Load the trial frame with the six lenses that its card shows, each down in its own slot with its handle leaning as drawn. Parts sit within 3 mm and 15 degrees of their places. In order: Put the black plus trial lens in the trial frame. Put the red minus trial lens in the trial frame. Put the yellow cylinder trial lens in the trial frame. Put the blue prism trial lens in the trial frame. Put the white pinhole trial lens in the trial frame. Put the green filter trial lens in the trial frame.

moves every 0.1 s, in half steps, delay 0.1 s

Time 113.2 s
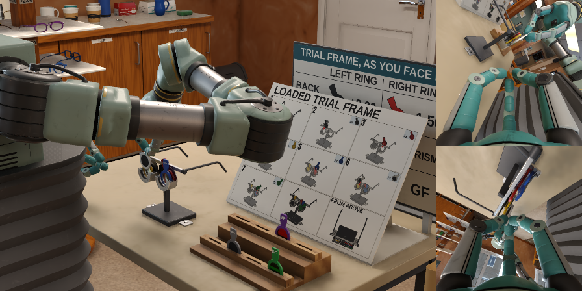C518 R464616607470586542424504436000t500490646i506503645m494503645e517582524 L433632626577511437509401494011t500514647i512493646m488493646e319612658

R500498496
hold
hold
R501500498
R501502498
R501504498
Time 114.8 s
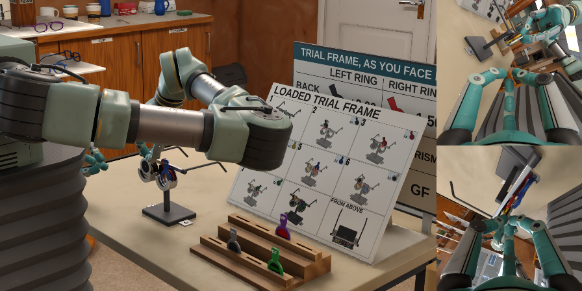C518 R464620607469585543423505436000t500490646i506503646m494504646e517585523 L433632626577511437509401494011t500514647i512493646m488493646e319612658

hold
hold
hold
R501498498
R501500498
R501502498
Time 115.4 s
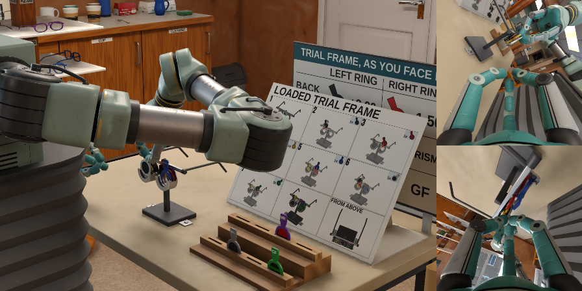C518 R464620607469585543423505436000t500490646i506503646m494504646e517585523 L433632626577511437509401494011t500514647i512493646m488493646e319612658

R501504498t500513493i486492490m514492490
R501504498
R501504498
hold
R499502497
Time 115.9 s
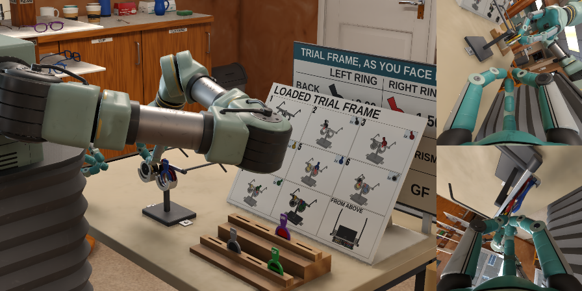C518 R465621608469585543424505436000t500490646i505504645m494504645e517586523 L433632626577511437509401494011t500514647i512493646m488493646e319612658

hold
hold
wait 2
R499500497
hold
R499502497498500499500
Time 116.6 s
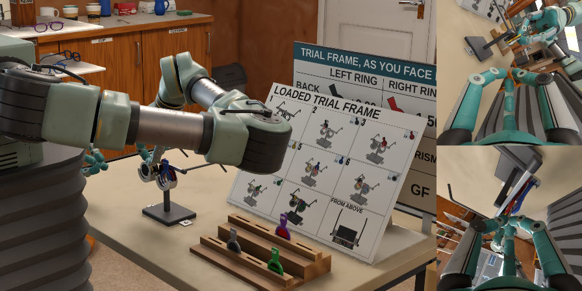C518 R464622608469585543423505436000t500490646i505504645m494504645e516586523 L433632626577511437509401494011t500514647i512493646m488493646e319612658

R499502497
hold
R499500497
R499500497
hold
hold
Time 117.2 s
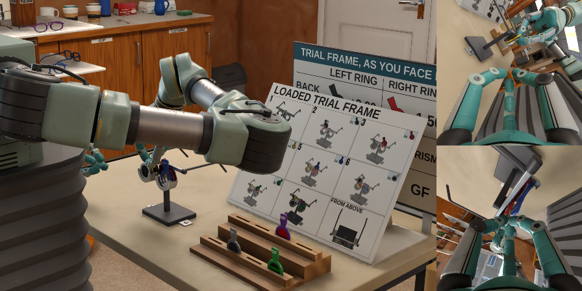C518 R464623608470586542423504436000t500490646i505504645m494504645e516586523 L433632626577511437509401494011t500514647i512493646m488493646e319612658

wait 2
R500500496
hold
R499502497498500499500
R499500497
hold
